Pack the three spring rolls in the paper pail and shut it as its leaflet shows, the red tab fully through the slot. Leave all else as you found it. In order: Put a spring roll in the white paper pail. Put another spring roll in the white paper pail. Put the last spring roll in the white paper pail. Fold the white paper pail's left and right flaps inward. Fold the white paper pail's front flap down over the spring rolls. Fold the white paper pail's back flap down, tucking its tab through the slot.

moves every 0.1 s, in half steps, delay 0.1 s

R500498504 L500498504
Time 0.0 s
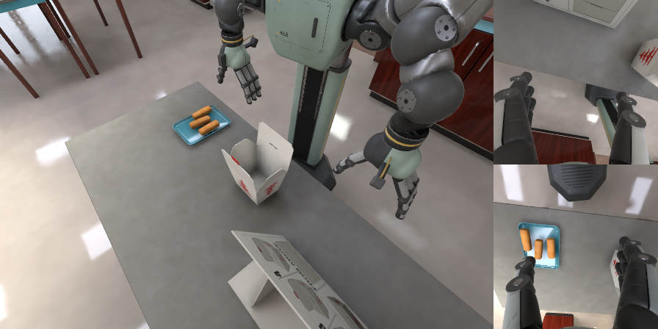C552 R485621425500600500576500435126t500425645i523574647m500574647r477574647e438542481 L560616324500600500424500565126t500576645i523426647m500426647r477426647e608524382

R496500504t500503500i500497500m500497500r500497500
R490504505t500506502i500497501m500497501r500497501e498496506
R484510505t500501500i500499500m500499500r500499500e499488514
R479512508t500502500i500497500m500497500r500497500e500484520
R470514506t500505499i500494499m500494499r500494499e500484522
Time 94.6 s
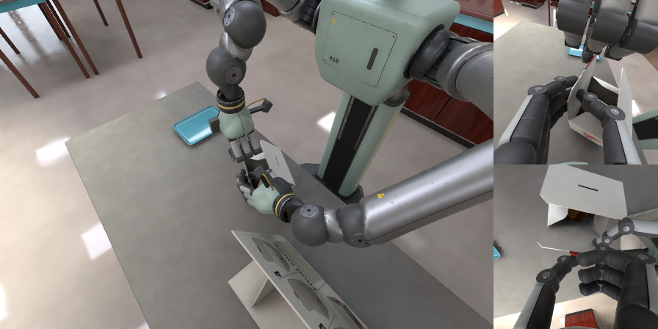C552 R488623356504600493547491412000t500501644i523511608m500511608r477511608e485538436 L494634343450542576579487560000t500509645i523495645m500494647r477491648e597559306

R506510504500504500500t500498502
hold
R504512502
R504512502500500500500
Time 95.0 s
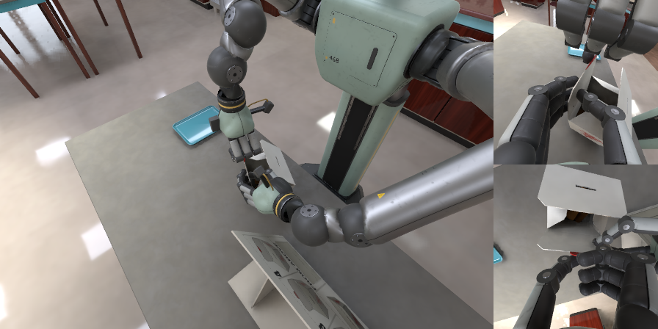C552 R488623356504600492544491411000t500502643i523511608m500511608r477511608e485538437 L494634343450542576579487560000t500509645i523496645m500494647r477491648e597559306

Rt500496503
hold
Rt500495504
hold
R504510500t500494504
R506506500t500494504
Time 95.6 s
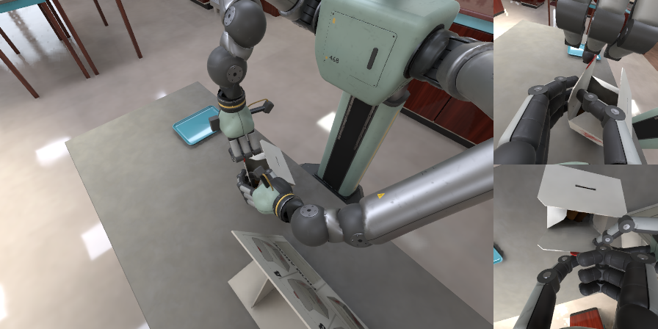C552 R488623356504600492544491411000t500502644i523511608m500511608r477511608e485538437 L494634343450542576579486560000t500509645i523496645m500494647r477491647e597559306

R506500500t500493504 Lm500503498r500509496
R506496502t500494504
R504494504
R502494506
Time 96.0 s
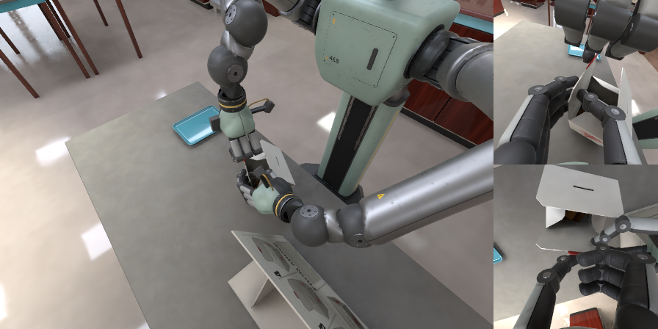C552 R488622355504600492544491411000t500499646i523511608m500511608r477511608e485538436 L494634343450542576579486560000t500510645i523496645m500494646r477491647e597559306

Rt500497502
R502498504t500497501
Rt500497501
Rt500499500
Rt500500499
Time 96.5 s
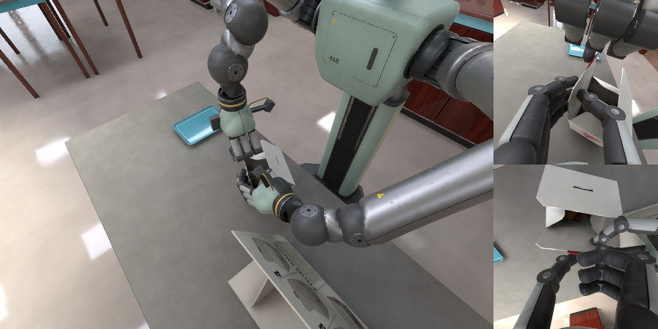C552 R489622355504600492544491411000t500496647i523511608m500511608r477511608e486538436 L494634343450542576579487560000t500510645i523496645m500494646r477491647e597559306

Rt500501499
Li500501500m500502499
Rt500502499
R500498504500502500500
R500496504500504500500t500503498
R498496504500504500500t500503498
R498494504500506500500t500503498
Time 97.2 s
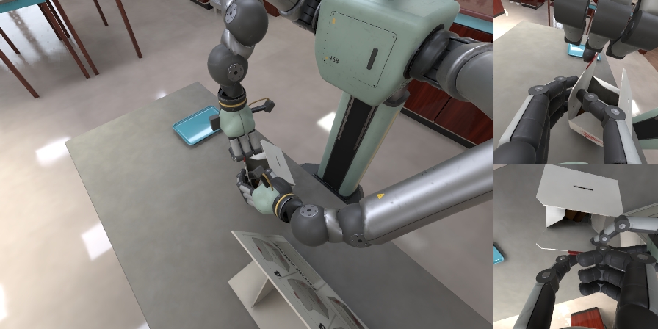C552 R488622355503600492543492410000t500498646i523511608m500511608r477511608e486538436 L494634343450542576579487560000t500510645i523496645m500493646r477491647e597559306

R500494504500508498500t500503498
R504492504500508498500
R506494504500508500500
R508494503500508500500t500502499
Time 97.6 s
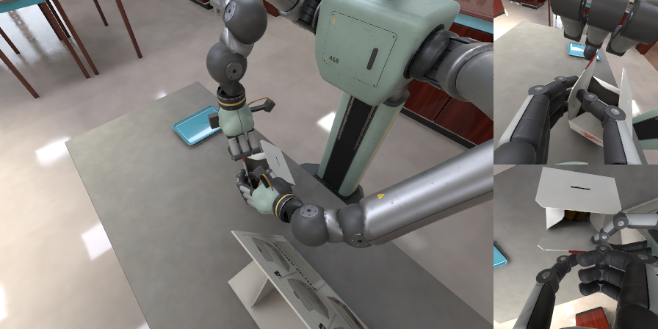C552 R488621356504600492538491408000t500500645i523511608m500511608r477511608e486538437 L494634343450542576579487560000t500509645i523496645m500493646r477491647e597559306

R508496503500506500500t500502499
R506498506498506500500
R506500506498508500500e502498500
R506500506500508500500t500501500
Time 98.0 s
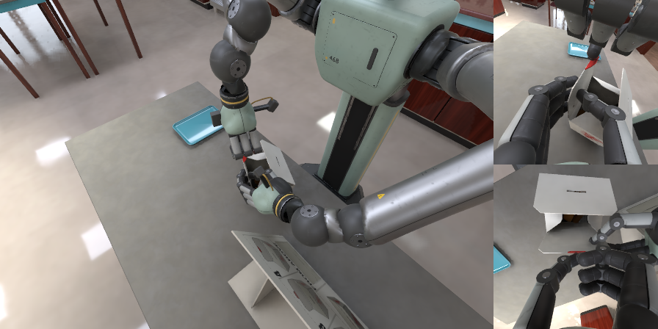C552 R490620356503600492533491406000t500501644i523511608m500511608r477511608e485538437 L494634343450542576579487560000t500509645i523496645m500493646r477492647e597559306

R508500503500506500500 Li500503499m500502500
R508502503500506500500t500500501
R506502506500506500500
R506502506500506500500t500499501
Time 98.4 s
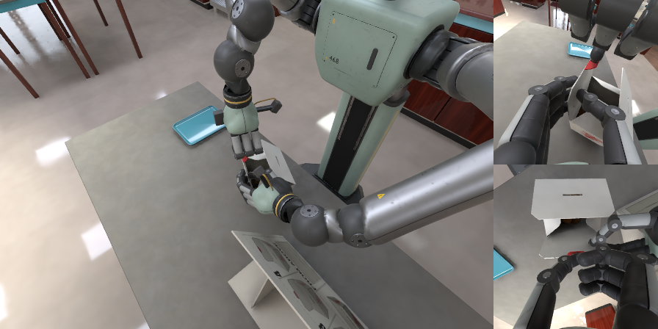C552 R491621356503600492528491404000t500502644i523511608m500511608r477511608e486537437 L494634343450542576579487560000t500509645i523495646m500493647r477492647e597559306

R506502506500506500500
R506502504500506500500
Rt500498501
R502500502500502500500
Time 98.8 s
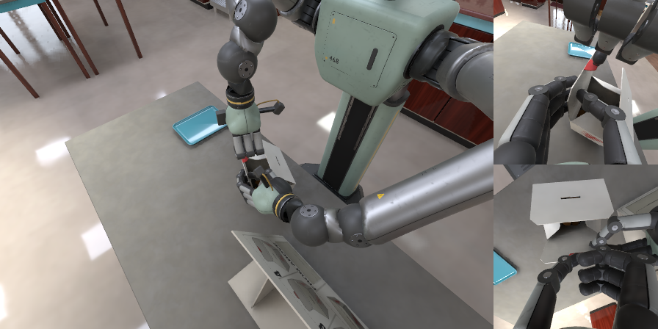C552 R492621356502600492524492403000t500501645i523511608m500511608r477511608e485538437 L494634343450542576579487560000t500509645i523495646m500493647r477492647e597559306

hold
hold
Rt500498500
Lt500492497i500504498r500507497
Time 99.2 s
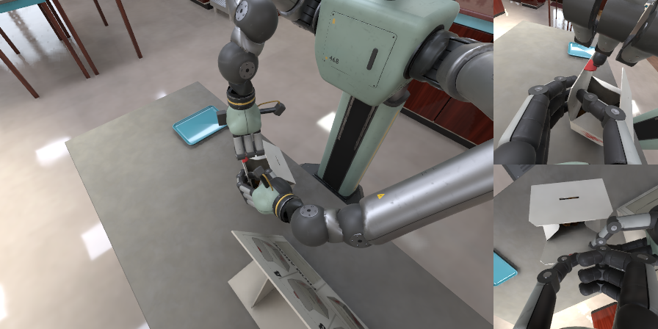C552 R492621356502600492523492403000t500501645i523511608m500511608r477511608e486538437 L494634343450542576579487560000t500509645i523495646m500493647r477492647e597559306

hold
hold
hold
R502500504
hold
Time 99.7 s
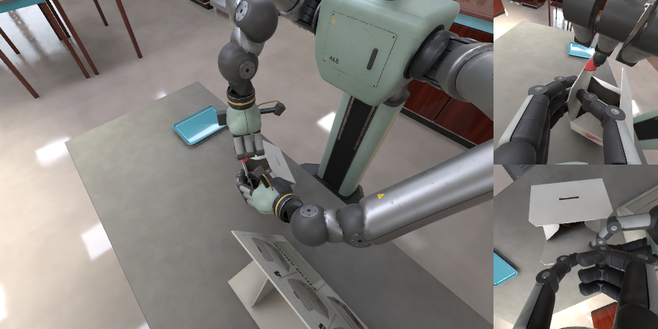C552 R492621356502600492523492403000t500499645i523511608m500511608r477511608e486538437 L494634343450542576579486560000t500509645i523495646m500493647r477492647e597559306

R502502504
R504504504
R504504504t500500501 Li500505497
R504504504
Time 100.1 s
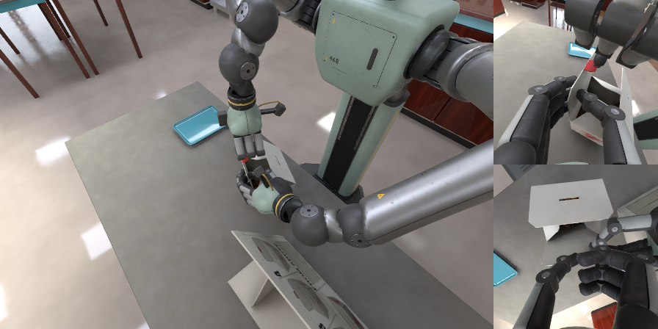C552 R493622356502600492523492403000t500499645i523511608m500511608r477511608e485538437 L494634343450542576579486560000t500509645i523495646m500493647r477492647e597559306

R502506504
R500506504
R498504504
R498504504t500501500
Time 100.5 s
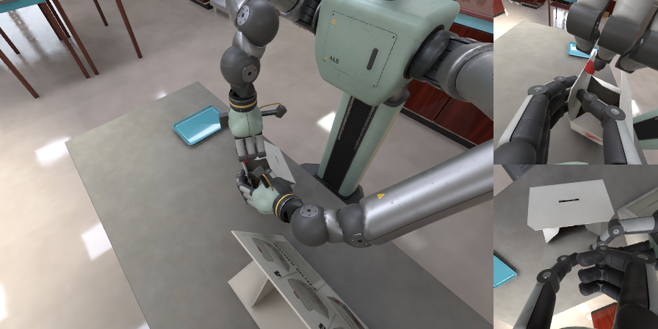C552 R493623356502600492523492403000t500500646i523511608m500511608r477511608e485539436 L494634343450542576579486560000t500509645i523495645m500493647r477492647e597559306

R498504504
R498502504
R498500502
Rt500499499
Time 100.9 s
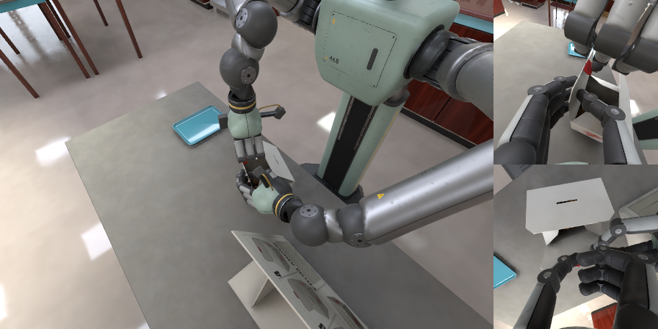C552 R493624356502600492523492403000t500501645i523511608m500511608r477511608e485539437 L494634343450542576579486560000t500509645i523495645m500493647r477492647e597559306

hold
hold
hold
hold
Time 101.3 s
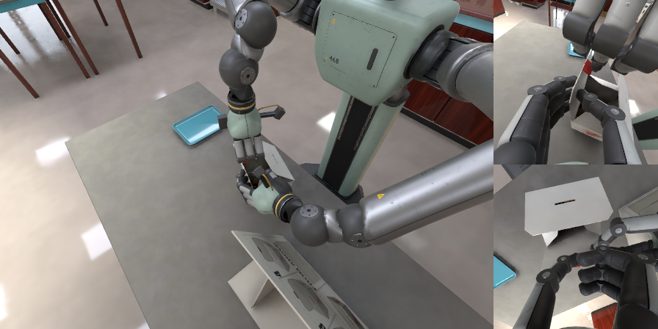C552 R493624356502600492523492403000t500500644i523511608m500511608r477511608e485539436 L494634343450542576579486560000t500509645i523495645m500493647r477492647e597559306

Rt500500501
hold
R500500504498498500500
R498500504498494500500
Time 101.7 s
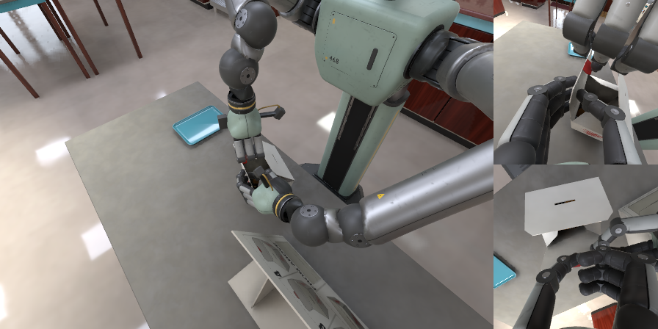C552 R493624356502600492523492403000t500500645i523511608m500511608r477511608e485539436 L494634343450542576579486560000t500509645i523495645m500493647r477492647e597559306

R498500504500490500500
R496500502500488500500
R496500502500488500500
R494502502500488500500t500499500
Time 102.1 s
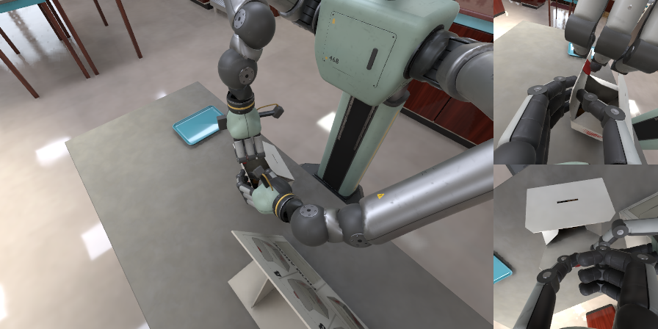C552 R492625356503600492530491405000t500500645i523511608m500511608r477511608e484539437 L494634343450542576579486560000t500509645i523495645m500493647r477493647e597559306

R494502502500486500500
R494502502500486500500 Lt500493497i500506497r500505498
R494498502500486500500
R496498502500488500500
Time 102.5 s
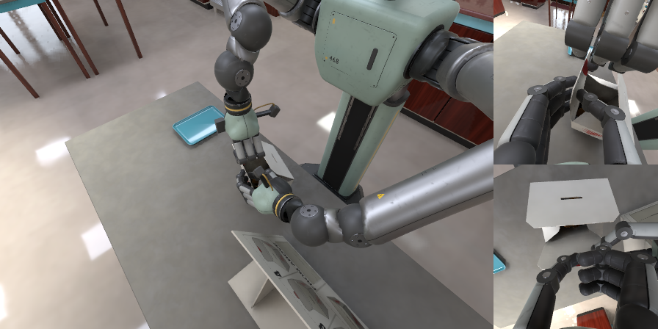C552 R491625356504600492539491408000t500500645i523511608m500511608r477511608e484539436 L494634343450542576579486560000t500509645i523495645m500493647r477493647e597559306

R496498502500488500500
R496500502500490500500
R496500502498492500500
hold
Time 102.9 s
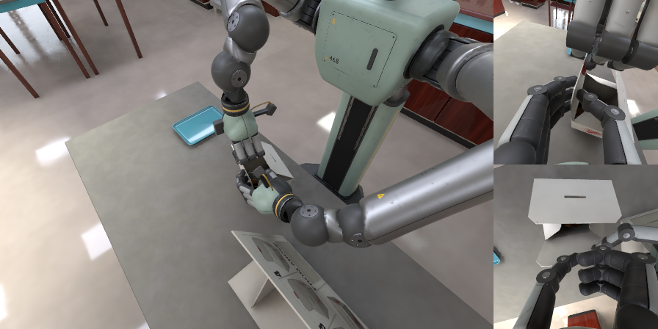C552 R490625356504600493547492412000t500500645i523511608m500511608r477511608e485539436 L494634343450542576579486560000t500509645i523495645m500493647r477493647e597559306

hold
hold
hold
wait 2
R502498506t500500501
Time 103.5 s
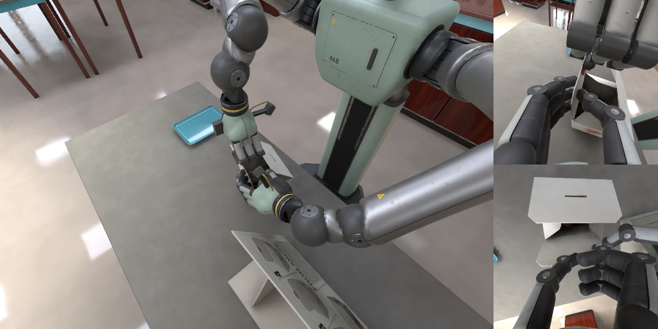C552 R490625356505600492548491413000t500500645i523511608m500511608r477511608e485539436 L494634343450542576579486560000t500509645i523495645m500493647r477493647e597559306

R504494506
R506490506
R506488506
R504486506t500501500
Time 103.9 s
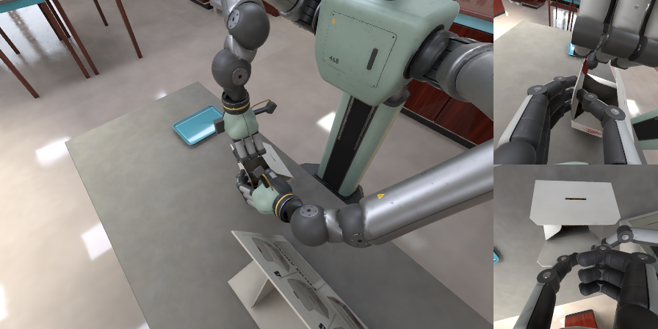C552 R491624356504600492548491413000t500500646i523511608m500511608r477511608e485538437 L494634343450542576579486560000t500509645i523495645m500493647r477493647e597559306

R504484504t500501499
R502482502t500500499
R500482500
R496484500
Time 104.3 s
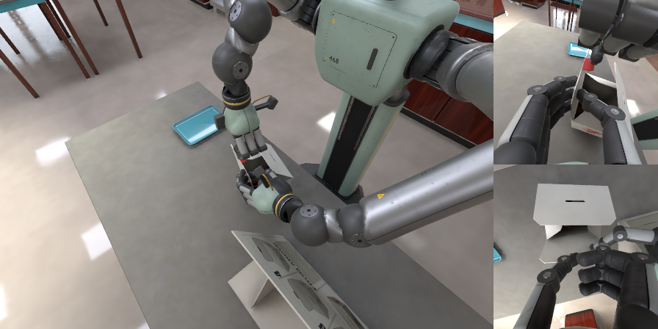C552 R491621356504600492548491413000t500500645i523511608m500511608r477511608e485537437 L494634343450542576579486560000t500509645i523495645m500493647r477493647e597559306

R496486502
R496488502
R498492502
hold
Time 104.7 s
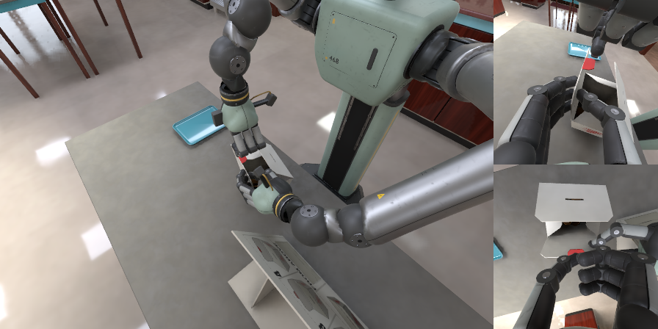C552 R490618356504600492548491413000t500500645i523511608m500511608r477511608e487536437 L494634343450542576579486560000t500509645i523495645m500493647r477493647e597559306

R500498504
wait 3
R502500502500502500500
R504502502
R504504502500504500500
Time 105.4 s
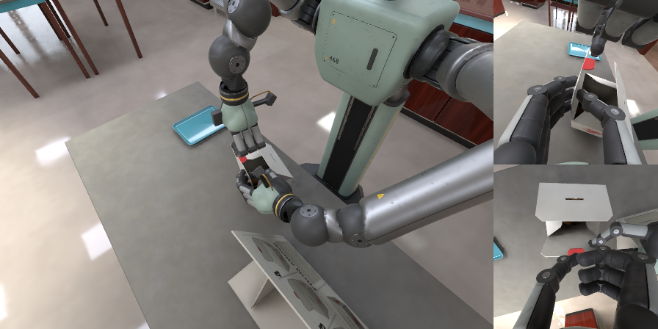C552 R490619356504600492548491412000t500500645i523511608m500511608r477511608e487536437 L494634343450542576579486560000t500509645i523495645m500493647r477493647e597559306

R502504504500506500500
R502506504500508500500e504500494
R502508504500508502500e502500494
R504508504500506502500
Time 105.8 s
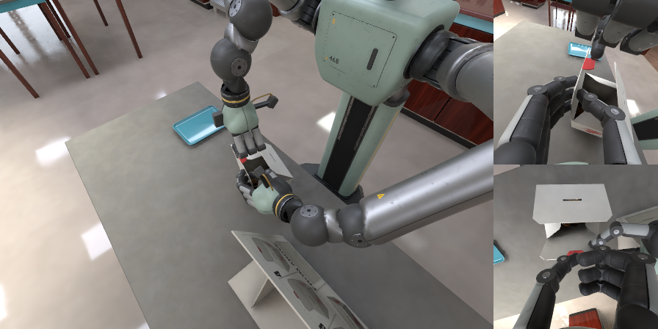C552 R491620356504600492543492410000t500500645i523511608m500511608r477511608e487536437 L494634343450542576579486560000t500509645i523495645m500493647r477493647e597559306

R504508504500508500500
R504508506500510500500
R502506506500510500500
R502508506500512500500
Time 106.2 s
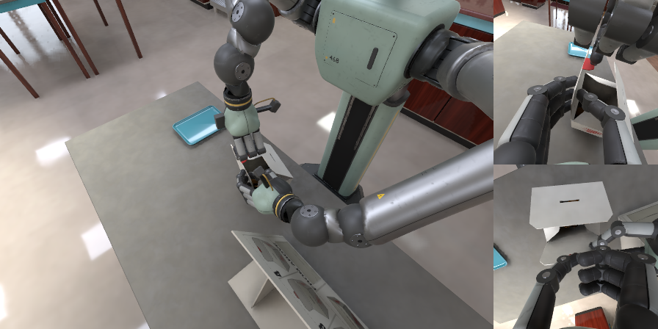C552 R491622356503600493538492408000t500500645i523511608m500511608r477511608e486537436 L494634343450542576579486560000t500509645i523495645m500493647r477493647e597559306

R500508504498512500500
R498508504500512500500
R498506504500512500500
R498506502500510500500
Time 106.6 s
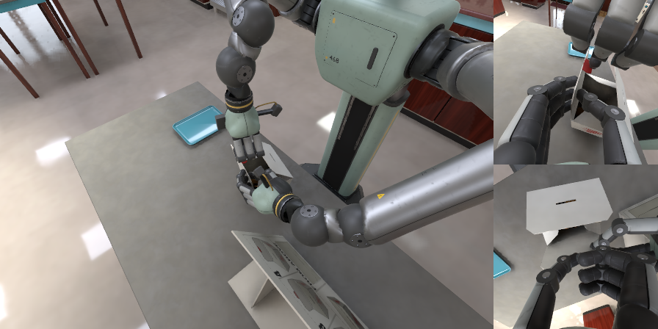C552 R491624356502600492530492405000t500500645i523511608m500511608r477511608e485539436 L494634343450542576579486560000t500509645i523495645m500493647r477493647e597559306

R498508502500510500500
R498508502500508500500
R500508500498506500500t500500501
R500506500498504500500
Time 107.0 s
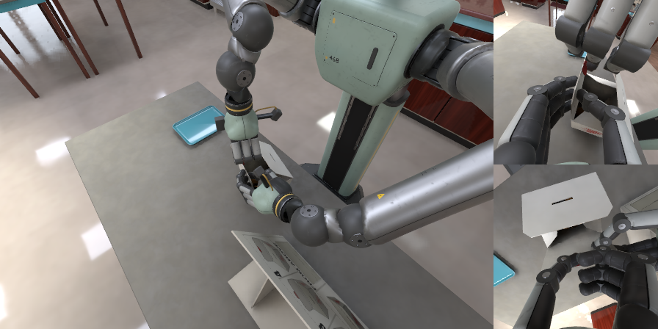C552 R491626356502600492523492403000t500500645i523511608m500511608r477511608e484540436 L494634343450542576579486560000t500509645i523495645m500493647r477493647e597559306

R500504502500502500500
R500502504
R500502504
hold
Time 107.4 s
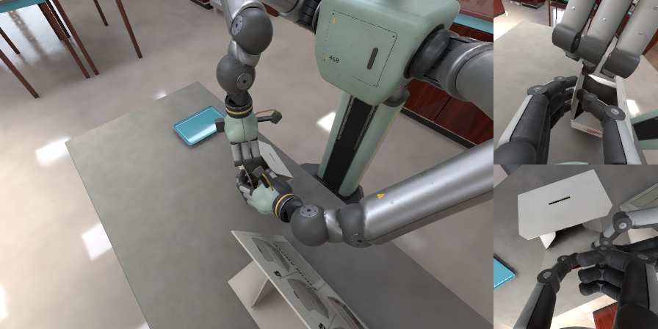C552 R491627356502600492521492403000t500500645i523511608m500511608r477511608e484541436 L494634343450542576579486560000t500509645i523495645m500493647r477493647e597559306

Lm500503499
hold
Rt500499500
hold
Rt500499499
hold
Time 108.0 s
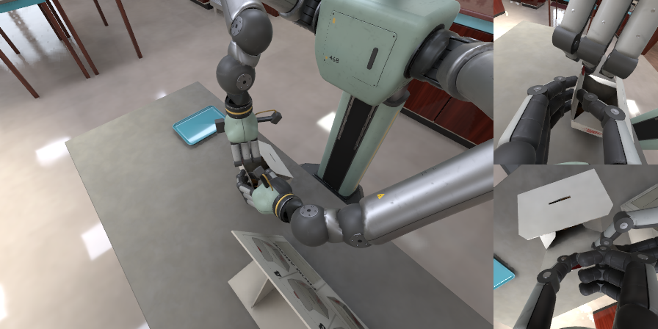C552 R491627356502600492521492403000t500500645i523511608m500511608r477511608e484541436 L494634343450542576579486560000t500509645i523495645m500494647r477493647e597559306

hold
hold
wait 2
Rt500500501
R498500502500498500500
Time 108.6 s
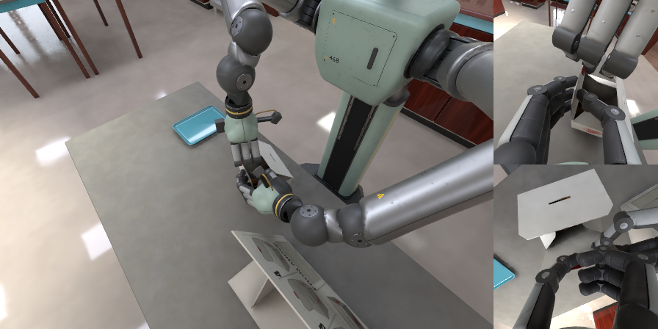C552 R491627356502600492521492403000t500500644i523511608m500511608r477511608e484541436 L494634343450542576579486560000t500509645i523495645m500494647r477493647e597559306

R496500502500496500500
R496502502500494500500
R496502502500492500500
R496502502500490500500
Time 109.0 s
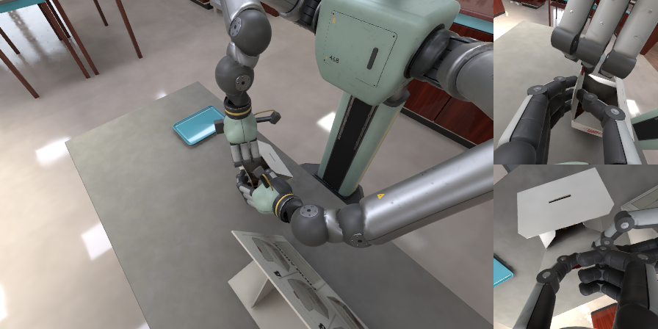C552 R490628356502600492525492404000t500500645i523511608m500511608r477511608e484541435 L494634343450542575579486560000t500509645i523495645m500494647r477493647e597559306

R494502500498490500500
R494502500498490500500
R494502500500490500500 Li500508497r500503499
R496500500500488500500
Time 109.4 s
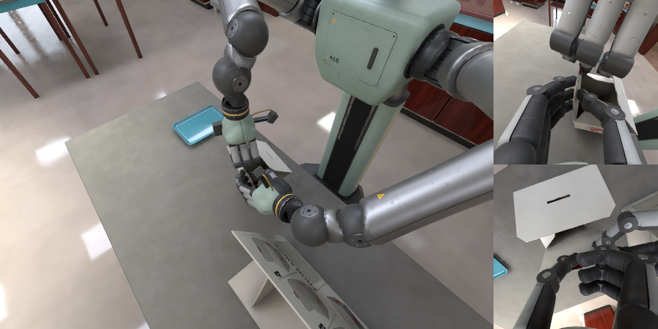C552 R489628355503600492531491405000t500500645i523511608m500511608r477511608e484541435 L494634343450542575579486560000t500509645i523494645m500494647r477494646e597559306

R496500500500488500500
R496500500500490500500
R496500500500494500500
R498500500500496500500
